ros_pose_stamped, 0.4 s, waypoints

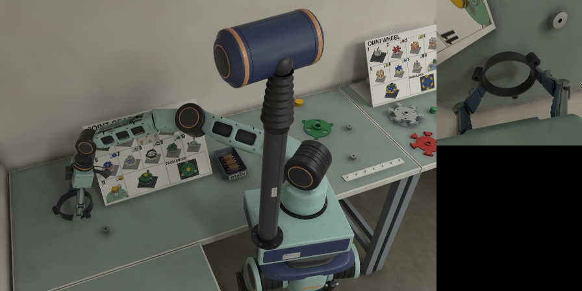R 291 730 56, -6 37 -93, -98 -20 -1, 119. Base. Camera -778 364 1224, 73 -10 -67, -16 -99 -2
pose: {position: {x: 0.2910, y: 0.7301, z: 0.0564}, orientation: {x: -0.761, y: 0.620, z: 0.146, w: 0.127}}
gripper: {position: 0.1194}
base: {forward: 0.0000, left: 0.0000, turn_left: 0.000}

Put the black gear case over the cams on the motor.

pose: {position: {x: 0.2425, y: 0.6589, z: 0.0937}, orientation: {x: -0.794, y: 0.576, z: 0.152, w: 0.118}}
gripper: {position: 0.1076}
base: {forward: 0.0000, left: -0.0003, turn_left: 0.000}
